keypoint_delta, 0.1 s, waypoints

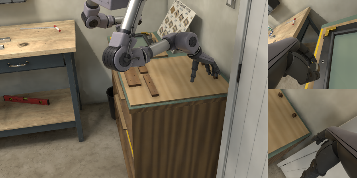R 287 670 1235, 4 100 -9, 84 1 54, 96, tips 15 -12 123, 26 105 124, 5 106 125, -16 106 122, -40 102 103. L -96 739 1979, 0 100 0, 76 0 -65, 21, tips 14 -26 125, 22 -62 125, 5 -62 126, -12 -43 56, -28 -40 50. Base. Camera 843, -2 51 86, 100 4 0

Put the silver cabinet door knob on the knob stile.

R500500499500500502500500502t500500500i500500500 L485512528493501517507501484t501490498i499507498m500504498r500501500l500501501 B500500500
